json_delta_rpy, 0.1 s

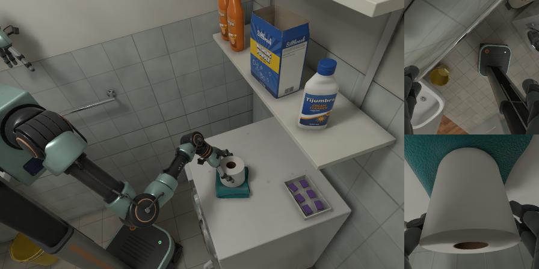R 443 -544 97, 24 -52 -82, 90 43 0, 91, tips 0 -57 145, 12 52 147, -12 52 147. L 315 326 547, 0 0 -100, 0 -100 0, 126, tips 0 75 145, 12 -74 147, -12 -74 147. Camera -61 -830 954, 54 42 -73, 47 -87 -16

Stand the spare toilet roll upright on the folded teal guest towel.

{"right": {"position": {"x": 0.4, "y": 0.6, "z": -2.3}, "grip": 0.61, "index": {"index_x": 0.0, "index_y": 1.1, "index_z": 0.0}, "middle": {"middle_x": 0.0, "middle_y": 1.1, "middle_z": 0.0}}}
